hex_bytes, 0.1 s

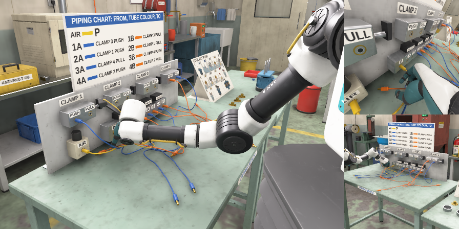R -210 475 874, -47 88 5, 12 1 99, 10, tips 15 29 124, 15 64 125, 6 44 74, -10 40 66, -21 39 60. Base. Camera 528, 0 38 92, 100 -1 0

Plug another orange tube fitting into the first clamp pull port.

8187FD814800800800E1B8017F4800800800800800800800800800800800800800800800800
